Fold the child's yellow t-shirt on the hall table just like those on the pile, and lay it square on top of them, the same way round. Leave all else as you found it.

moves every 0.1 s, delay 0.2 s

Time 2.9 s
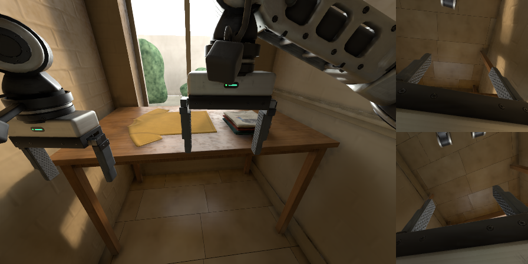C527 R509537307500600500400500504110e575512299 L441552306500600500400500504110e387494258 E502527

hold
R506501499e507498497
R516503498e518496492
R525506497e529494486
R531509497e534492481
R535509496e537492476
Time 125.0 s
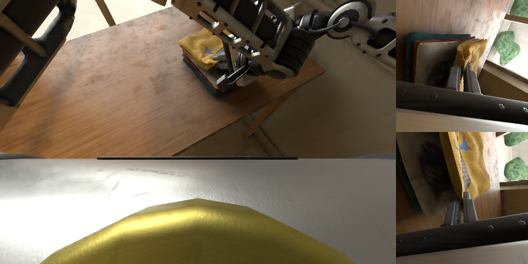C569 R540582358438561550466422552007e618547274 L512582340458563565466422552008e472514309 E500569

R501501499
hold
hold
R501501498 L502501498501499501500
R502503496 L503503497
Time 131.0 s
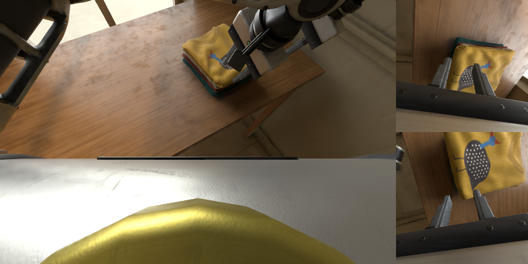C569 R552574342459590518449461577041e619538277 L520574323479593531448463577041e460518314 E500569

R511494492499500497509 L477493488497497497508e475484500
R512494491499500497500 L474493487497497497500
R511493491499500497509 L471493486497497497509
R513492491499501496500 L471492485496497497500
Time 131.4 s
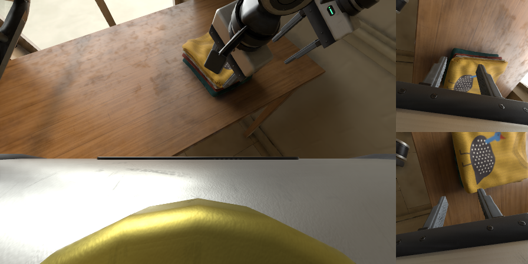C569 R556572339463591517448465578057e620536274 L510572318482594528444467576056e449513315 E500569

R514492491499501496509 L471492485496496497509
R514493490499500496500 L470493484496496498500
R513492490499500497509 L470493484497496498509
R514492490499501497500 L470493484497497497500
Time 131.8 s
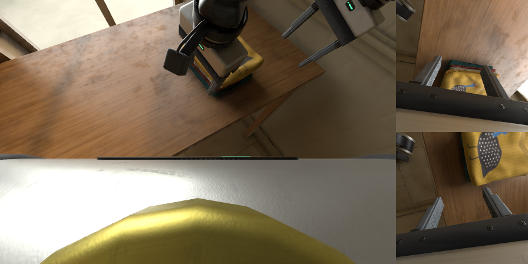C569 R562569335468593516447468579075e622534270 L498568312486596522439474575074e435512314 E500569

R514492491499501496508 L471492484496497497508
R513492491498500496500 L471492485496496497500
R513493490498500496507 L471493486497496497508
R513493491499501497500 L473493486497497498500
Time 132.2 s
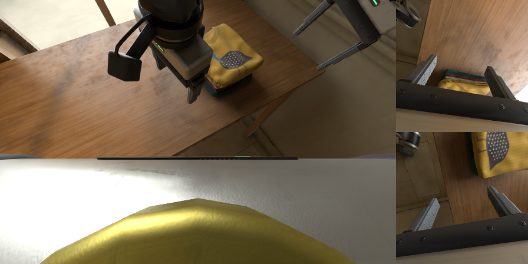C569 R567565331473595516446472580092e624532266 L485565305489598517434480573091e421512312 E500569

R512493492499501497506 L475493486497497498506
R511494492499500497500 L477494488497498498500
R510494493499500497505 L478495489497498498505
R509495494 L481496490498498498500
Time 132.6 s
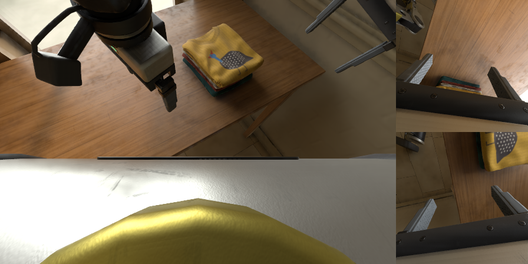C569 R573562327478597514446476581105e625531263 L474562299492599512430486570105e407512306 E500569

R508496495500500498500 L485496492498498499500
R505498497 L491498495
L497499499
L500500500500500500500e499495498
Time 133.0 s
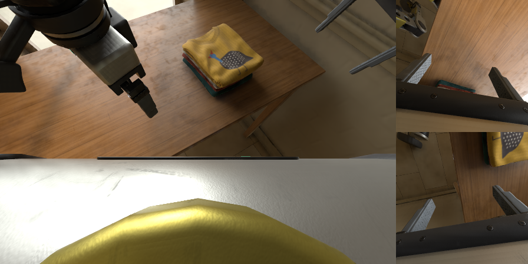C569 R577560324481597513445479581110e626529260 L465560295495599509428490568110e397513299 E500569

Le499497499
L500500500
hold
hold
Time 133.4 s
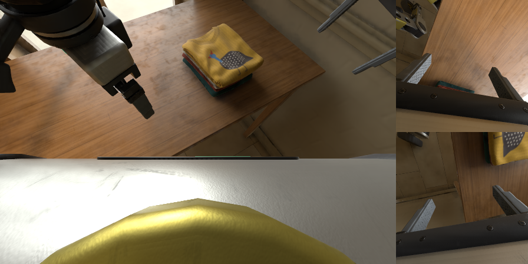C569 R577560324482597513445479581110e626529260 L465560294495600509427490568110e396512298 E500569

hold
hold
hold
hold
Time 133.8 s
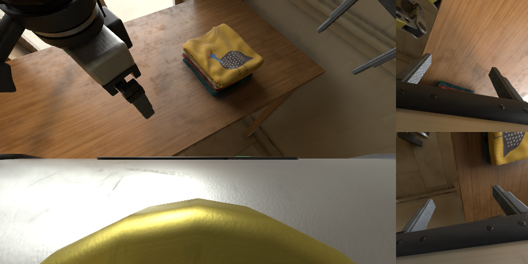C569 R577560324482597513445479581110e626529260 L465560295495600509427490568110e396513298 E500569

hold
hold
hold
hold
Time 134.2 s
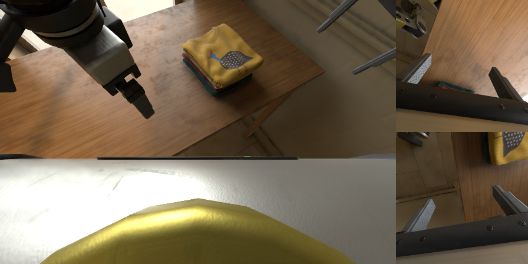C569 R577560324482597513445479581110e626529260 L465560295495600509427490568110e396513298 E500569

done
